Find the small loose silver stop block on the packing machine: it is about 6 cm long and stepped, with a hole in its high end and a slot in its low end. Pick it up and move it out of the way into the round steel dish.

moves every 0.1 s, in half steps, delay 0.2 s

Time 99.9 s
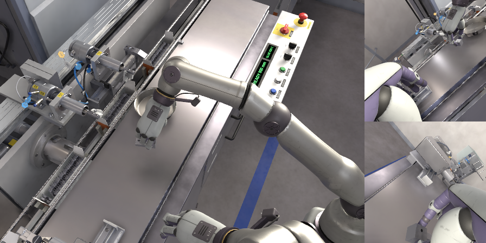C556 R482716386479598505449493415000t516532637i524564638m506532579r489528570 L513683297500600499583500444106t517512636i528385637m505384638r482384634

R511484583500536500500
R509490582502536499500
R511496581503538501500
R510502575501536502500
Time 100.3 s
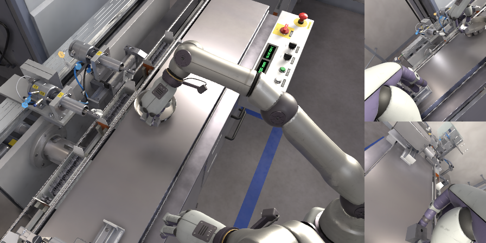C556 R484713404481597512427494432000t516532637i524564638m505532579r489528570 L513683297500600499583500444106t517512636i528385637m506384638r482384634

R507508571501534502500
R506514562500530500500
R505520549500522500500
R503522534503512501500
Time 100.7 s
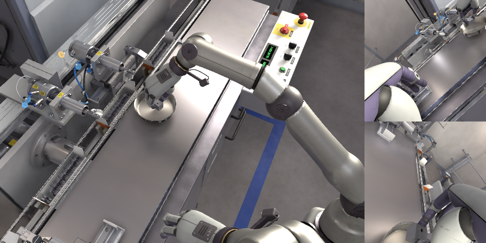C556 R486716419484598515413493452000t516532637i524564638m506532579r489528570 L513683297500600499583500444106t517512636i528385637m506384638r482384634

R503518519
R500512507500500500500
R499506503500500500500
Rt505516495
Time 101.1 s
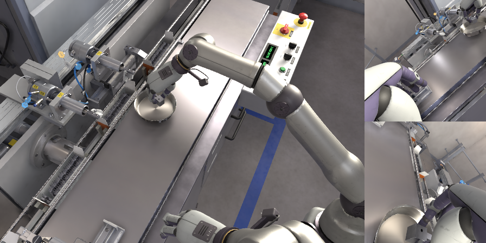C556 R486719423484597517411493455000t516532637i524564638m505532579r489528570 L513683297500600499583500444106t517512636i528385637m505384638r482384634

hold
hold
R500508500
R502520499500498500500
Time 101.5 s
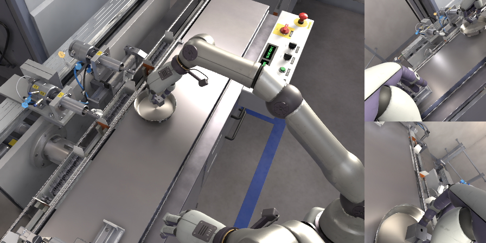C556 R486719423484597517411494455000t517532636i524564638m506532579r489528570 L513683297500600499583500444106t517512636i528385637m506384638r482384634

R504532500500496500500
R505538497500496500500
R502538496
R501532497
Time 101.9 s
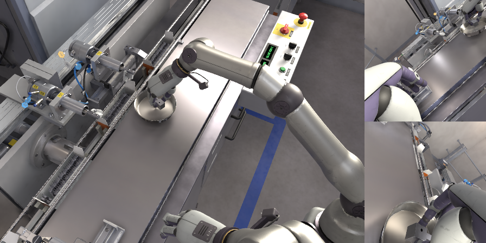C556 R487726423484597517412494453000t517532636i524564638m506532579r489528570 L513683297500600499583500444106t517512636i528385637m506384638r482384634

R500524500
R500514500
R500508500
hold
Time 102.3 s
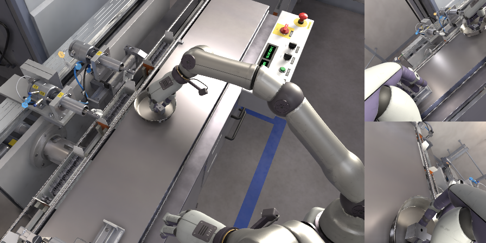C556 R487731422484597517412493453000t517532636i524564638m505532579r489528570 L513683297500600499583500444106t517512636i528385637m505384638r482384634

hold
R502504499499498498500t502511497i499489496
R502502499t501503499i500497499
Rt500499500i500501500
R500500500t500499500i500501500
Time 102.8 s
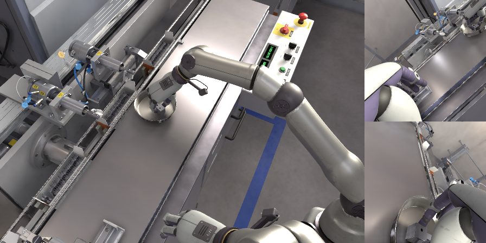C556 R487731422484597516413494452000t516532636i524565638m506532579r489528570 L513683297500600499583500444106t517512636i528385637m505384638r482384634

R500498500t500498500i500502500
R500496500t500498500i500502500
R500494500t501494500i501508500m500500504r500500504
R500492500t500492500i501511500m500502510r500501510
R498486501t500495500i501509500m500502510r500501510
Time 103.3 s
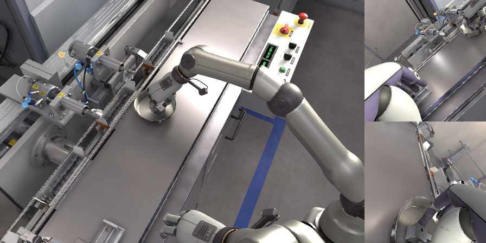C556 R487730422484597516413494452005t516529636i524568638m506532579r489528570 L513683297500600499583500444106t517512636i528385637m505384638r482384634

R500476500m500503510r500502510
R507458493i500502500m500503509r500502508
R516436488m500502508r500502506
R527424483
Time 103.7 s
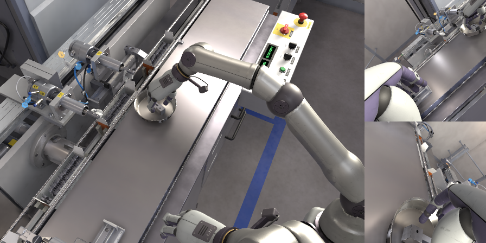C556 R487724422484597516412494452018t516523636i525579638m506535593r489529584 L513683297500600499583500444106t517512636i528385637m505384638r482384634

R536420479r500501502
R542426473
R543434470
R535448477
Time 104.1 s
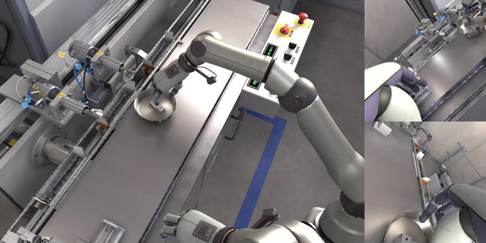C556 R495708417484597516413494452018t516523636i525579638m506536598r489531588 L513683297500600499583500444106t517512636i528385637m505384638r482384634

R527458483
R518472491
R511484495
R503492498
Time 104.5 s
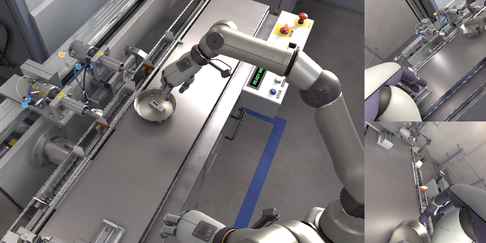C556 R501698413484597516413494452018t516523636i525579638m506536598r489531588 L513683297500600499583500444106t517512636i528385637m506384638r482384634

hold
hold
hold
hold
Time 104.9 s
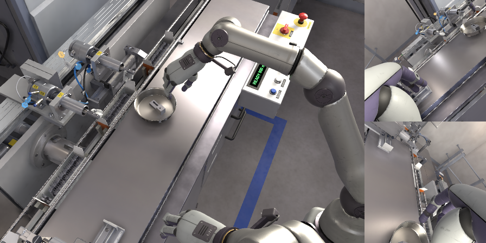C556 R502697413484597516413494452018t516523636i525579638m505536598r489531588 L513683297500600499583500444106t517512636i528385637m505384638r482384634

hold
hold
hold
hold
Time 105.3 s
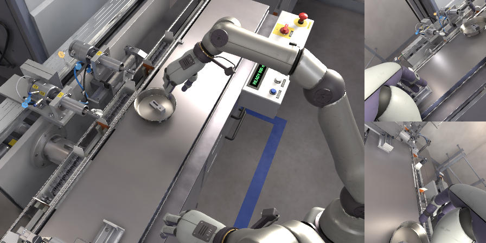C556 R502697413484597516413494452018t516523636i525579638m505536598r489531588 L513683297500600499583500444106t517512636i528385637m506384638r482384634

hold
hold
hold
hold
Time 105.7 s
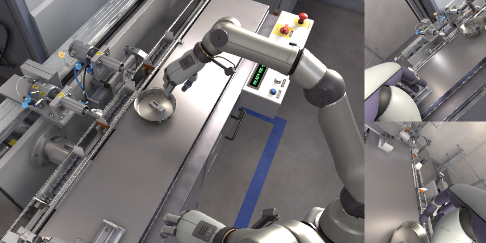C556 R502697413484597516413494452018t516523636i525579638m505536598r489531588 L513683297500600499583500444106t517512636i528385637m505384638r482384634

done
